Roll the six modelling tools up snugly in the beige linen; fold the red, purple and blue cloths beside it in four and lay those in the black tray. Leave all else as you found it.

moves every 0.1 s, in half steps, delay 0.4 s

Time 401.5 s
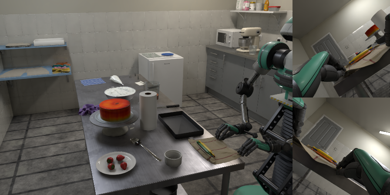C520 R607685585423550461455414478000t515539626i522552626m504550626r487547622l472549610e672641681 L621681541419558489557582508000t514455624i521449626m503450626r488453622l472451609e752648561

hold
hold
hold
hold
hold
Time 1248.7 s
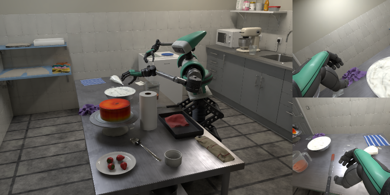C520 R508625866511574434401500484040t515519624i521575625m504575625r488574622l473576610e610596912 L458635713437576512577563509044t515483624i521424625m504424626r487423622l472421609e579624664

L456536482506504500500
L456536486504504500500
L456538491504504500500
L456538491504504500500
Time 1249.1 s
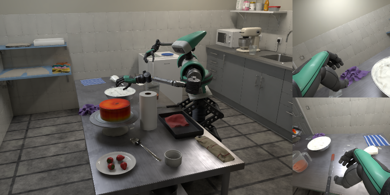C520 R508625866511574434401500484040t515519624i521575625m504575625r488574622l473576610e610596912 L448644705437575521578562509044t515483624i521424625m504424626r487423622l472421609e575632665

L456538491504504502500
L456536491504504502500
L456534491504504500500
L457534489504504500500
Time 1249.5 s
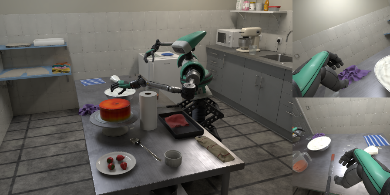C520 R508625866511574434401500484040t515519624i521575625m504575625r488574622l473576610e610596912 L440651703439575525578562509044t515483624i521424625m504424626r487423622l472421609e568641668

L461532490504504500500
L466528493
L477520493502502501500
L485512494e489502506
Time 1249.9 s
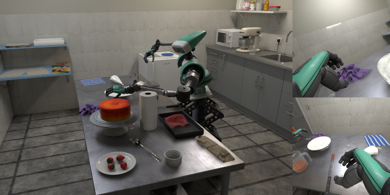C520 R508625866511574434401500484040t515519624i521575625m504575625r488574622l473576610e610596912 L430658701440574530579561508044t515483624i521424625m504424626r487423622l472421609e560645672

hold
L498502499
hold
hold
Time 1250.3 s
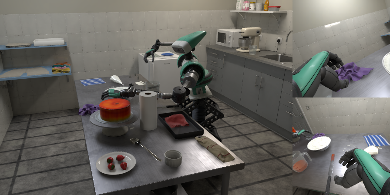C520 R507625866511574434401500484040t515519624i521575625m504575625r488574622l473576610e610596912 L424664700440573533579561508044t515483624i521424625m504424626r487423622l472421609e555647675

L497500501498502499500
L495502502494504500500
L490504502489506500500
L488506504484508498500
